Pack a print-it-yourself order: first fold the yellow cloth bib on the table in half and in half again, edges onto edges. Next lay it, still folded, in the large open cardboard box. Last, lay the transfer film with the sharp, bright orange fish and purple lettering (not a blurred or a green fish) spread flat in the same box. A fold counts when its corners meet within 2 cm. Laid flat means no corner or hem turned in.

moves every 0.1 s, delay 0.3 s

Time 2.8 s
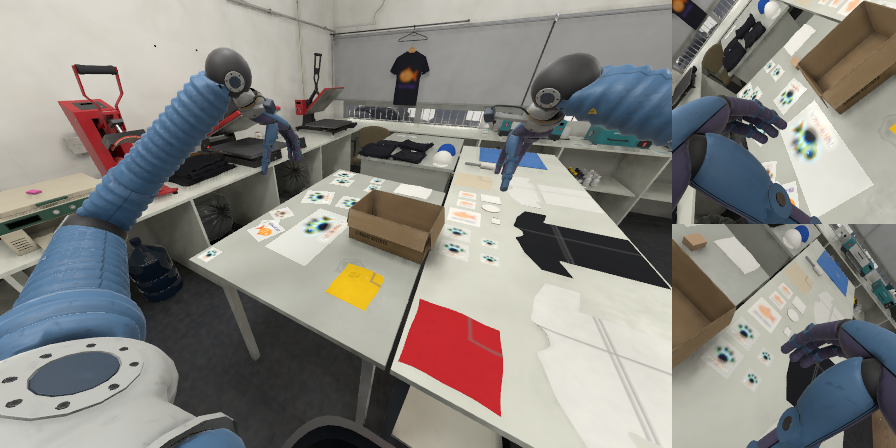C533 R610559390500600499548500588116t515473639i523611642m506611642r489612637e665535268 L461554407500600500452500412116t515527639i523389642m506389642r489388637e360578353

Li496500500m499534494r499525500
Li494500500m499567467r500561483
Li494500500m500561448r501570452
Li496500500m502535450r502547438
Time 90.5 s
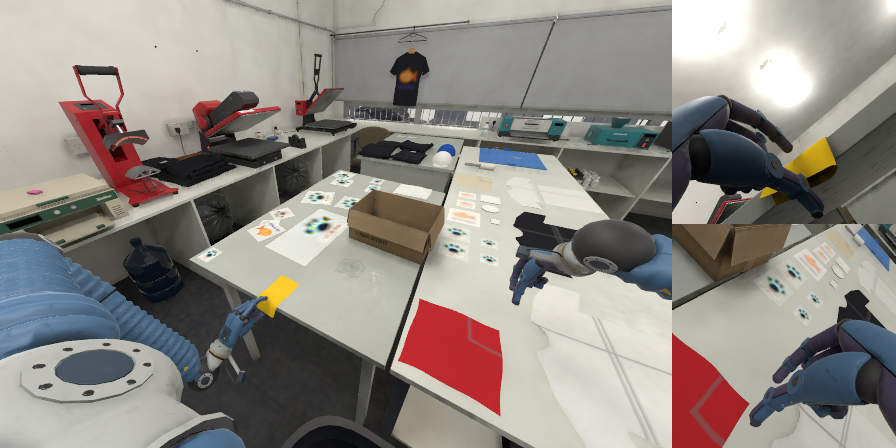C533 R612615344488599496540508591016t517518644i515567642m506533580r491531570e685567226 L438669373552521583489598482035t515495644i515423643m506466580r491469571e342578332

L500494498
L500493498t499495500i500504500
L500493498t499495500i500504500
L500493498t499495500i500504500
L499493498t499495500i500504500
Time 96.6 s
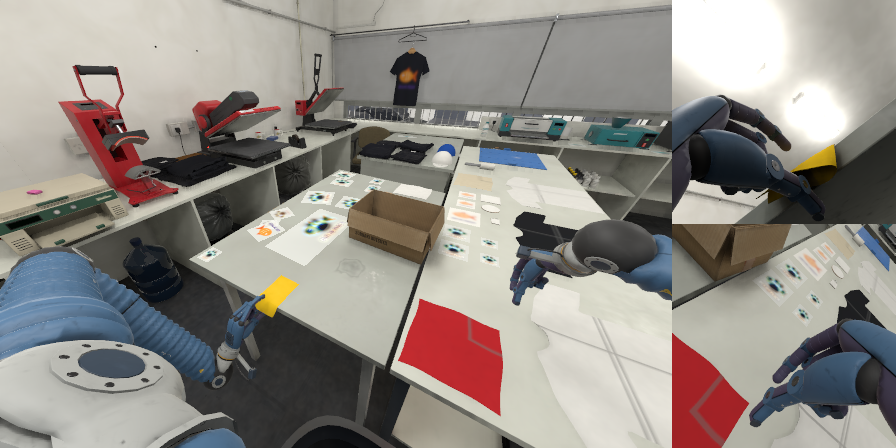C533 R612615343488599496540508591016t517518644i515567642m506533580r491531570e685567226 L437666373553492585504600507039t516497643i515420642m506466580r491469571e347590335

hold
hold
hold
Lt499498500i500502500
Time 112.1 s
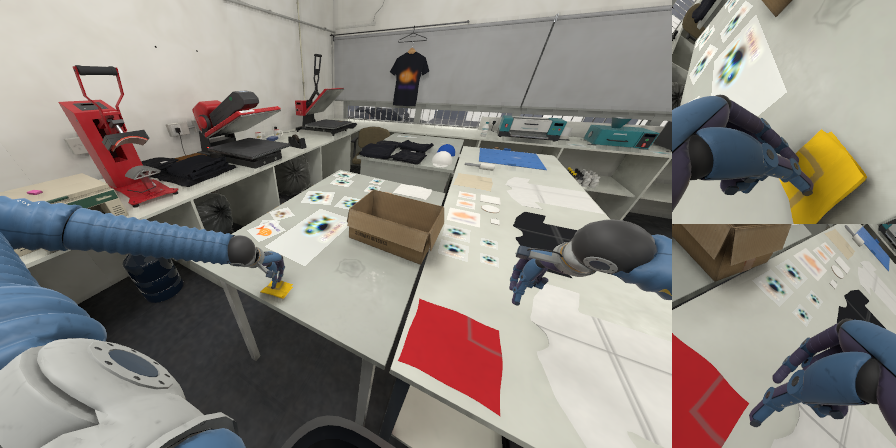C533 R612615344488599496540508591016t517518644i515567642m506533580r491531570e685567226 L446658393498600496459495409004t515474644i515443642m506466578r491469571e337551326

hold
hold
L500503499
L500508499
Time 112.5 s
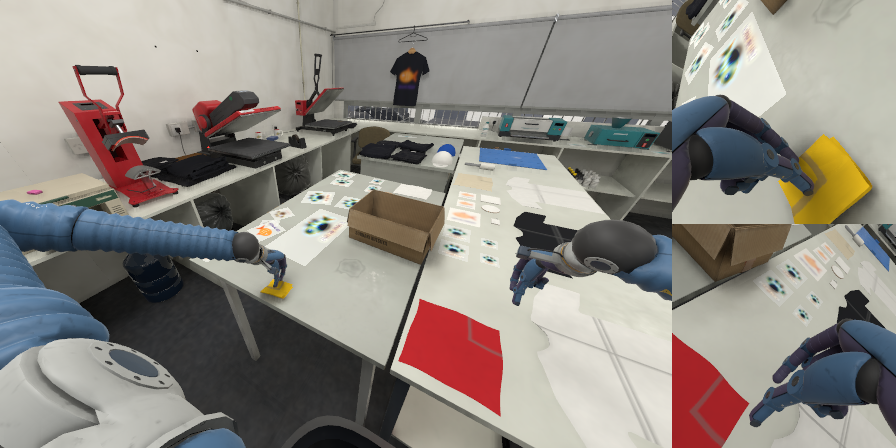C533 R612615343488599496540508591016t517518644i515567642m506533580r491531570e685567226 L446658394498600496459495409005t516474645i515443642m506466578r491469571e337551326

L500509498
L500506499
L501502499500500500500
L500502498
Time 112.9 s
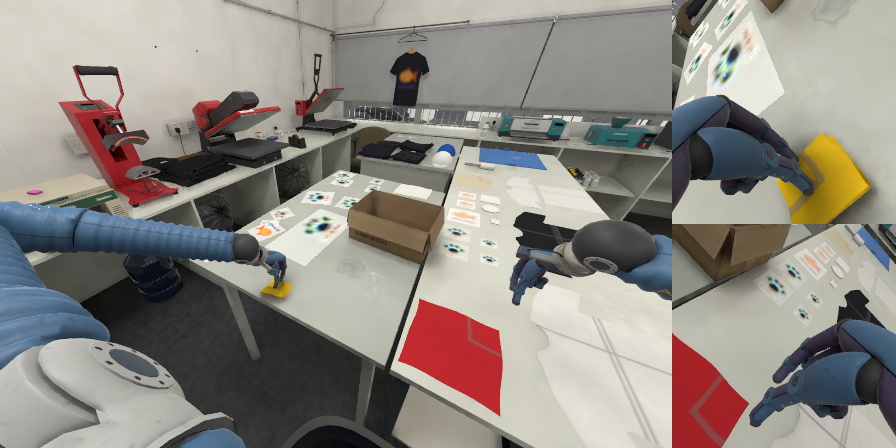C533 R612615344488599496540508591016t517518644i515567642m506533580r491531570e685567226 L446661394498600495459495409005t516474645i515443642m506466578r491469571e337553326

L498502494500502500500
L497502490500505500500
L495502485500507500500
L494502482500508500500i499500500
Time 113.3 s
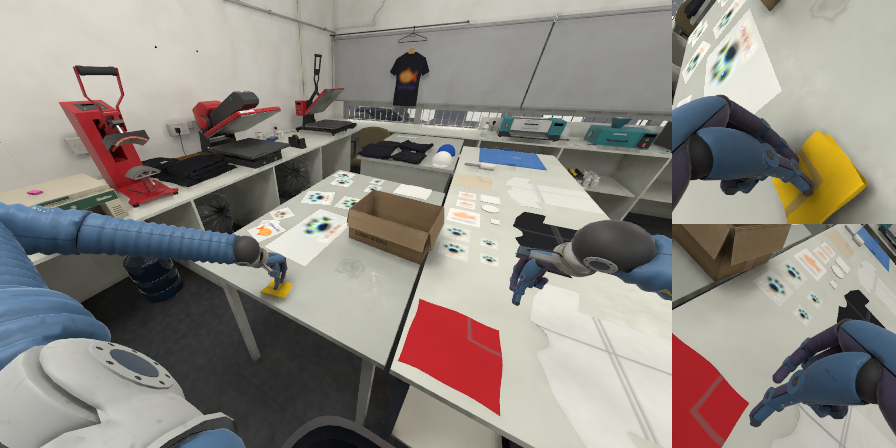C533 R612615344488599496540508591016t517518645i515567642m506533580r491531570e685567226 L446661394498600496459495409004t516474644i515443642m506466578r491469571e337552326

L494502481500509500500
L493502481499509500500t498502499
L494502484499507500500
L496502488500505500500
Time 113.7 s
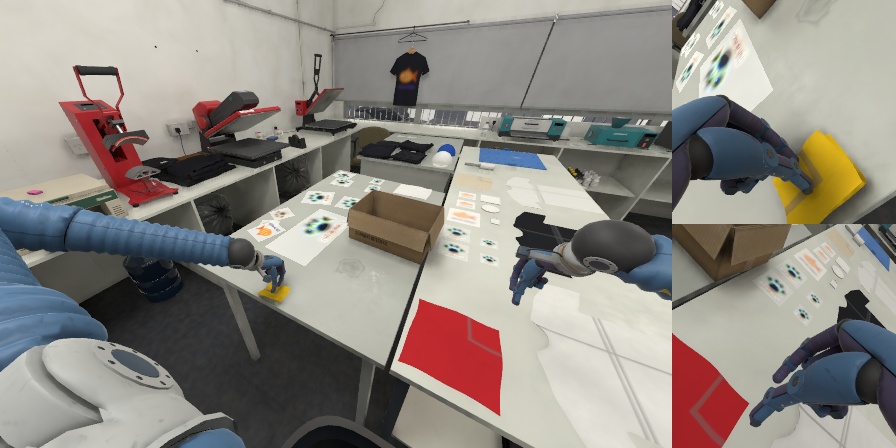C533 R612615344488599496540508591016t517518645i515567642m506533580r491531570e685567226 L444661388497600496450495414004t516473644i515443642m506466578r491469571e336545324

L499502493500503500500
hold
Lt497504500
Li500500501
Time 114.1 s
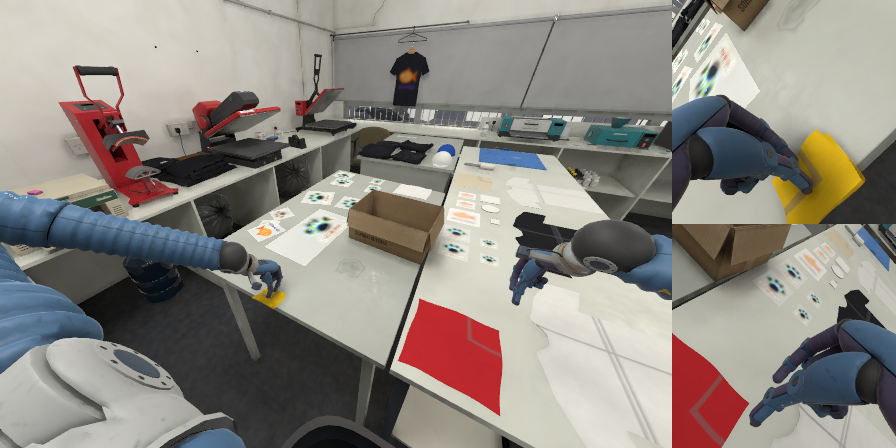C533 R612615344488599496540508591016t517518644i515567642m506533580r491531570e685567226 L442661383497600496442495419003t515472644i515443642m506466578r491469571e336540322

L499499497500500499500t497505500i500499501
L498489494504498497500t498508500i501495501
L496478492509495495500t498512499i501491500
L494476488513494493500t499512499i500489499
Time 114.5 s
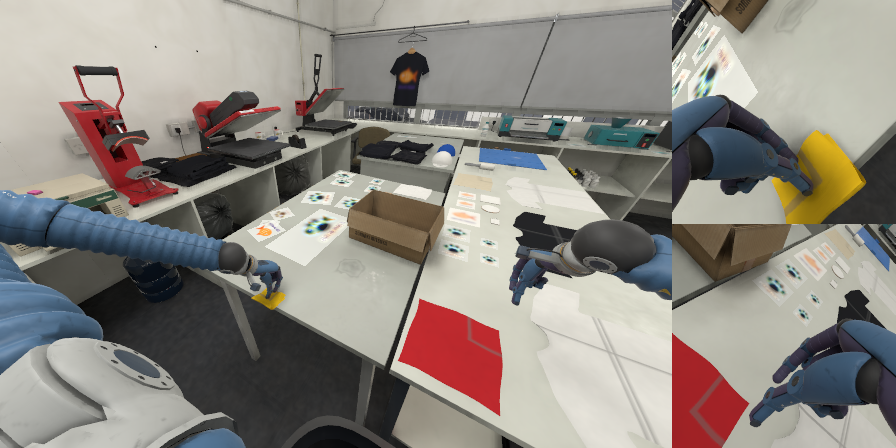C533 R612615344488599496540508591016t517518644i515567642m506533580r491531570e685567226 L442661383497600496441495419006t515475644i515443642m506466578r491469571e336539322

L492482484515495491500t500510499i500490499
L491488481516495490500t499507500i499495500
L491492481516496490500
L492496482516496491500
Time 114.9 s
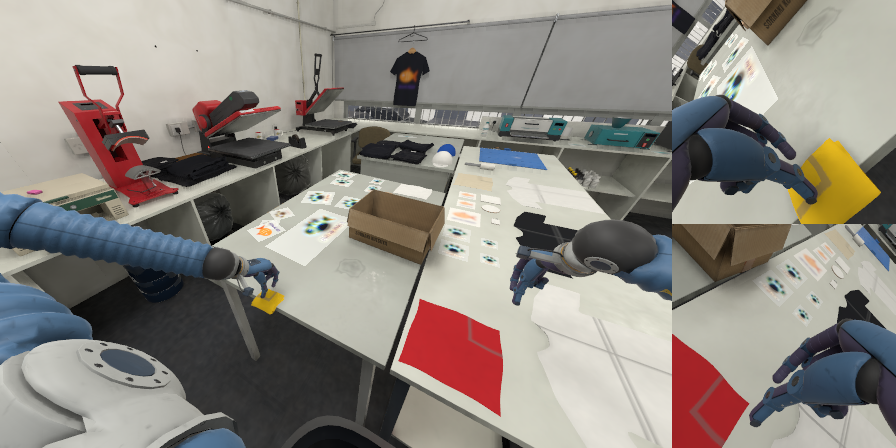C533 R612615343488599496540508591016t517518644i515567642m506533580r491531570e685567226 L440653380507599513448515416021t516484644i515431642m506467579r491469571e333533312

L492499482517497491500t499501500
L491502481518498490500e491519481
L492505481518498490500e492522487
L492509481520499489500
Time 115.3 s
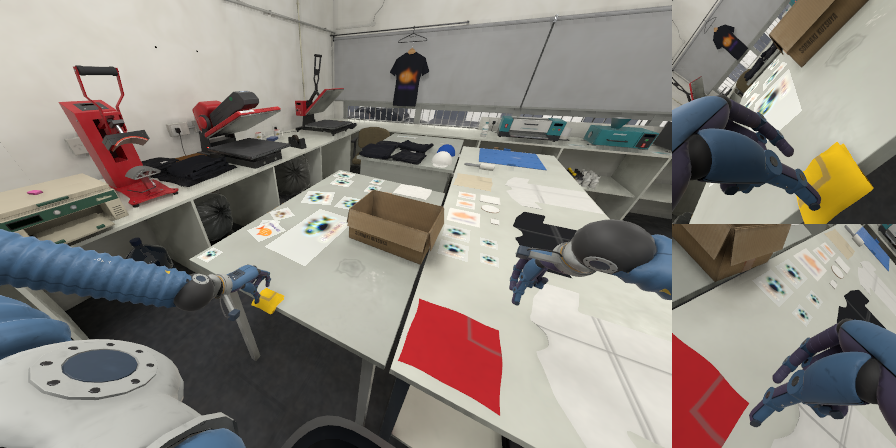C533 R612615344488599496540508591016t517518644i515567642m506533580r491531570e685567226 L437651374519591537457542420025t516488645i515429642m506467580r491469571e327536300

L491514480523500488500
L491518482525500487500
L494521486525501487500
L496522491525502487500
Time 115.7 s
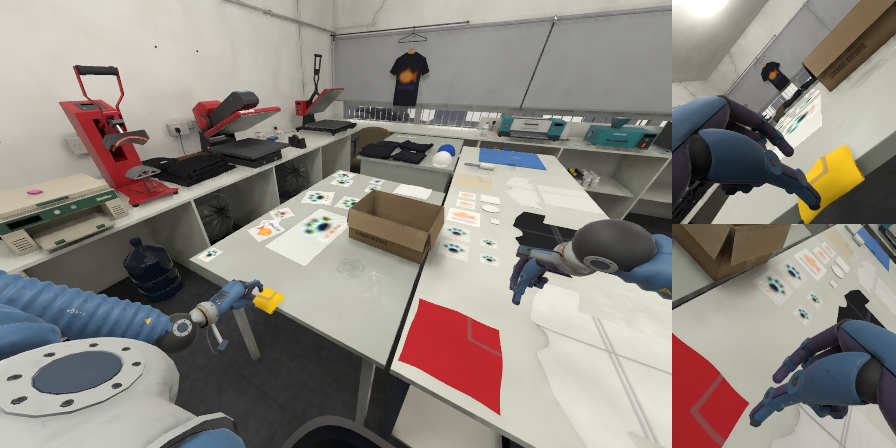C533 R612615344488599496540508591016t517518644i515567642m506533580r491531570e685567226 L434654367531572562467570436025t516488645i515429642m506467580r491469571e326546299

L498523495525502487500
L500521497521501489500
L501516499516500492500
L501509500510500496500
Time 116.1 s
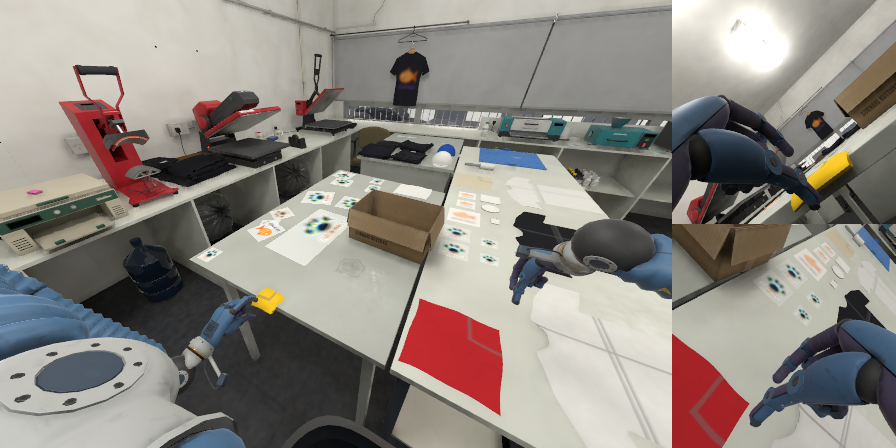C533 R612615344488599496540508591016t517518644i515567642m506533580r491531570e685567226 L433661364544538581483593466025t516488645i515429642m506467580r491469571e334564320

hold
L500500500501499500500
hold
hold
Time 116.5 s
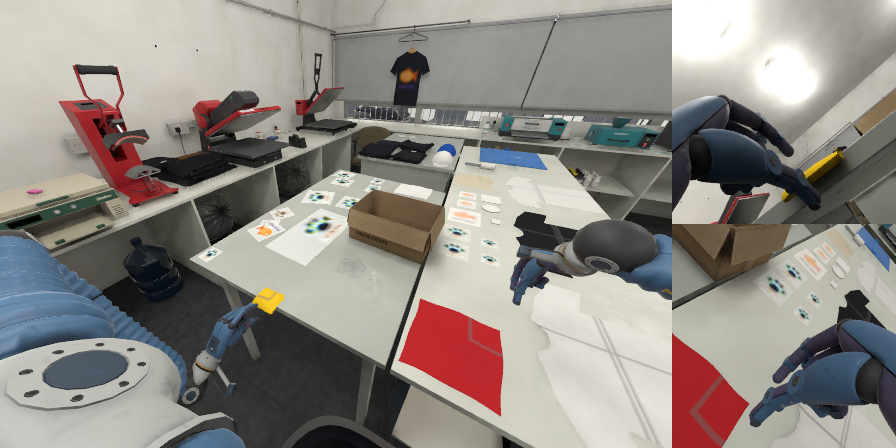C533 R612615343488599496540508591016t517518644i515567642m506533580r491531570e686567225 L433665364548521585490598482025t516488645i515429642m506467580r491469571e340575330

L503501505
L507504512
L510504517
L511500520
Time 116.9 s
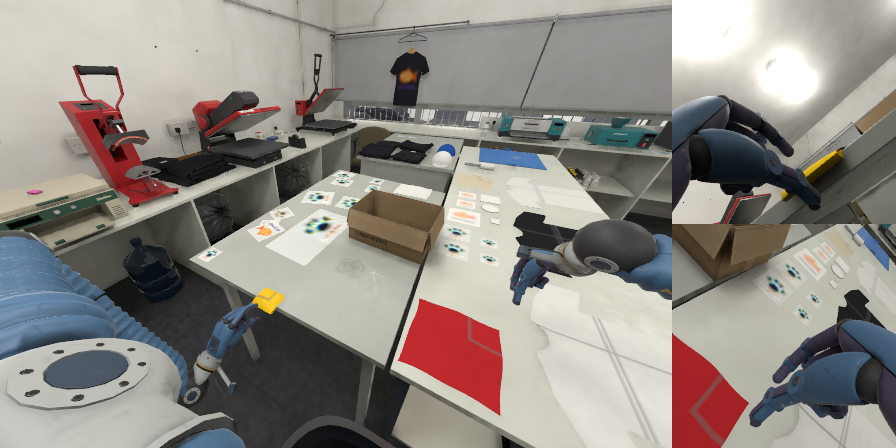C533 R612615344488599496540508591016t517518644i515567642m506533580r491531570e685567226 L433666365547521586490598481025t516488645i515429642m506467580r491469571e341576331

L509498515
L504498506
hold
hold
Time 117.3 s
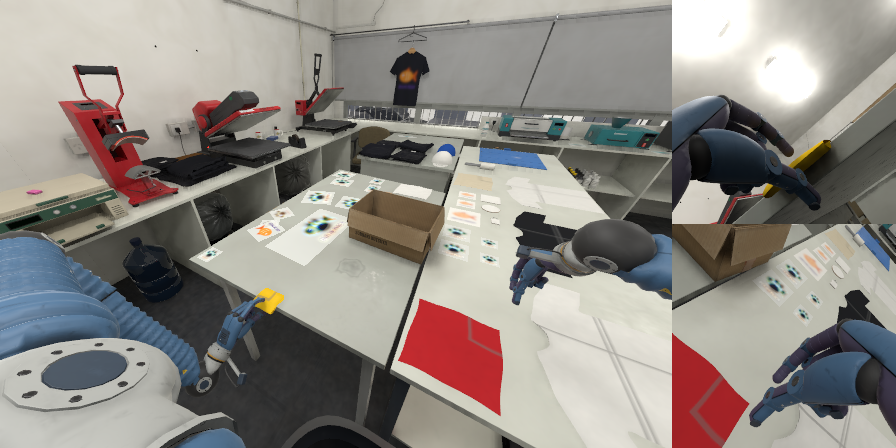C533 R612615344488599496540508591016t517518644i515567642m506533580r491531570e685567226 L437667373547521586490598481025t516488645i515429642m506467580r491469571e343578333

Li500501500
L500497499t499497500i500504500
L500495499t499496500i500506500
Re500498501 L500494498t499496500i500506500
L500494498t499496500i501506500
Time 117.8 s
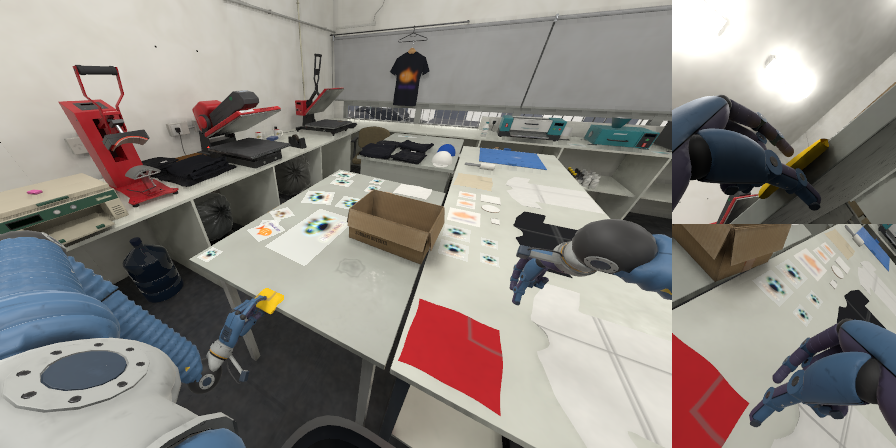C533 R612615344488599496540508591016t517518644i515567642m506533580r491531570e685567226 L437667373547521586490598481025t516488645i515430642m506467580r491469571e343578333

L500494498t499496500i501506500
L500494498t499496500i500506500
L500494498t499496500i500505500
L500494498t498496500i499506500
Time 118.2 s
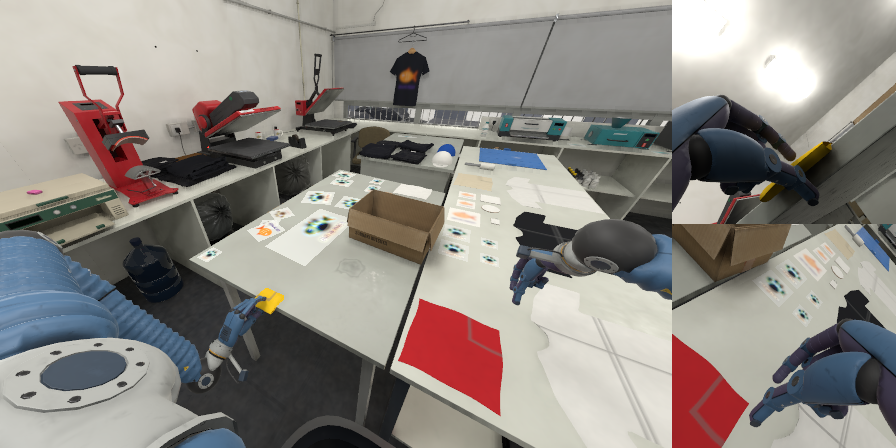C533 R612615344488599496540508591016t517518645i515567642m506533580r491531570e685566226 L437666373547521586490598481017t516483645i515437642m506466580r491469571e342577332

Lt499496500i500506500
Lt499496500i500506500
Lt499496499i500506499
Lt499496499i500506499
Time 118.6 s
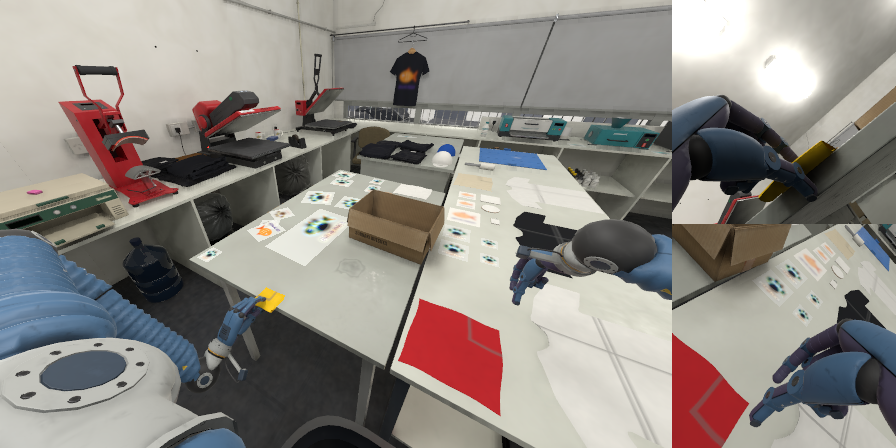C533 R612615344488599496540508591016t517518644i515567642m506533580r491531570e685566226 L437664372547521586490598481010t516479645i515444643m506466580r491469571e341575331

Lt499496500i500506500
Lt499495500i500505500
Lt498495500i500505500
Li500506499
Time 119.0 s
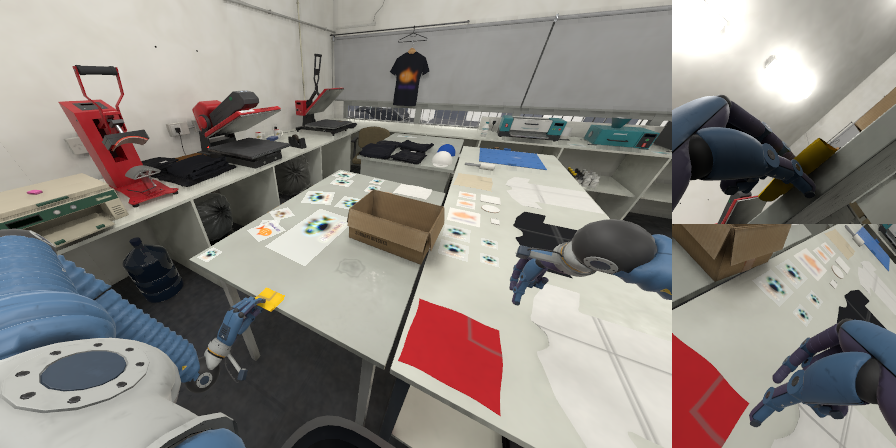C533 R612615344488599496540508591016t517518644i515567642m506533580r491531570e685566226 L437664372547521586490598481002t516475644i515451642m506465580r491469571e341576331

hold
Li500503499
L501497500t499493500i502510496m500501500r500500499
L502490503496500503500t500480499i504521489m500500496r500499497
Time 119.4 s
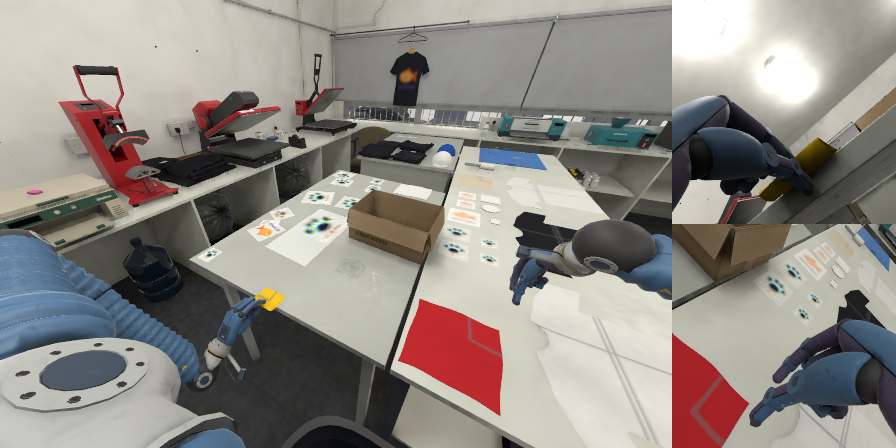C533 R612615344488599496540508591016t517518645i515567642m506533580r491531570e685566226 L437664372547521586490598481000t516474644i515454644m506465580r491469571e341575331

L504481507490500506500t501468496i506530482r500500496
L507471510485500509500t501466495i506531480m501500496r500500496
L510465514482500510500i506531481m501500496r500499496
L513461516480500511500t501466496r500499496e479458456
L518459518479501511500m500500496r500499497
